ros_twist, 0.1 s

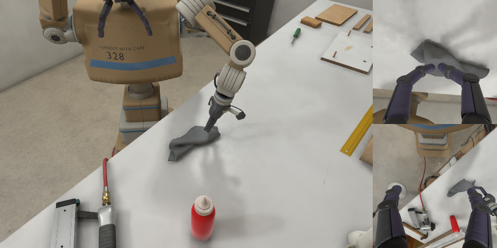R 283 25 1204, 0 0 -100, 0 100 0, 126, tips 0 -74 146, 0 74 147. L 425 287 908, -12 -18 -98, 84 -55 0, 4, tips 0 14 144, 0 -7 143. Camera 1035 155 1569, -69 5 -72, 8 100 0

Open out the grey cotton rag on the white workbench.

right_twist: {linear: {x: 0.000, y: 0.000, z: 0.000}, angular: {x: 0.00, y: 0.00, z: 0.00}}
right_gripper: {position: 0.126}
right_thumb: {thumb_x: 0.000, thumb_y: 0.000, thumb_z: 0.000}
right_index: {index_x: 0.000, index_y: 0.000, index_z: 0.000}
left_twist: {linear: {x: -0.003, y: -0.003, z: -0.056}, angular: {x: 0.00, y: 0.00, z: 0.00}}
left_gripper: {position: 0.021}
left_thumb: {thumb_x: 0.000, thumb_y: 0.000, thumb_z: 0.000}
left_index: {index_x: 0.000, index_y: 0.000, index_z: 0.000}
